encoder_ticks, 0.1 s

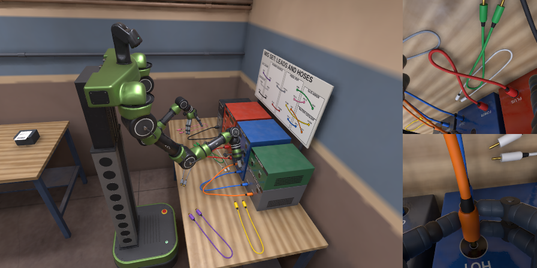R joints -23 31 73 -39 -107 -74, 646 -56 113, 19 7 -98, 0 100 7, 12, tips 0 -15 129, 12 14 130, -12 15 130. L joints 21 -10 138 4 -86 -158, 428 302 189, 18 -25 -95, 82 58 0, 126, tips 0 75 146, 12 -74 147, -12 -74 147. Torso joints 631. Base. Camera 162 -1020 1061, 19 80 -56, 98 -20 4
1788,2400,2881,1607,836,1211,12,0,-15,129,12,14,130,-12,15,130,2290,1939,3623,2096,1075,250,126,0,75,146,12,-74,147,-12,-74,147,631,0,0,2048

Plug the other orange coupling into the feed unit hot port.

1789,2404,2873,1607,837,1212,0,0,-8,126,12,9,127,-12,8,126,2290,1939,3623,2096,1075,250,126,0,75,146,12,-74,147,-12,-74,147,631,0,0,2048
